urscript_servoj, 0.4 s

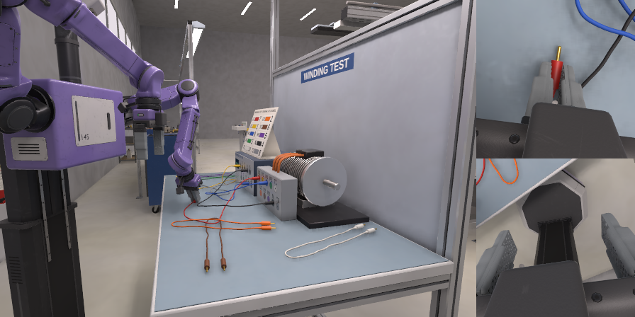R joints 151 25 49 126 -25 -71 88, 350 -78 259, 0 0 -100, 0 -100 0, 94. L joints 115 27 27 126 51 78 -29, 366 274 19, 11 49 -86, 98 -22 0, 11. Torso joints 769. Base. Camera 708 -796 351, -14 98 -14, 99 14 -1
servoj([2.6405, 0.4410, 0.8638, 2.2046, -0.4303, -1.2418, 1.5282]) # right
rq_move(0) # right
servoj([2.0108, 0.4649, 0.4636, 2.1990, 0.8859, 1.3573, -0.5002]) # left
rq_move(225) # left
set_torso([0.769])
set_base([0.000, 0.000, 0.0000])

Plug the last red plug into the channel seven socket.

servoj([2.6404, 0.4384, 0.8652, 2.2034, -0.4290, -1.2421, 1.5293]) # right
servoj([2.1981, 0.5471, 0.3538, 2.3106, 0.8386, 1.2987, -0.6421]) # left
rq_move(254) # left
set_base([0.000, 0.000, 0.0002])
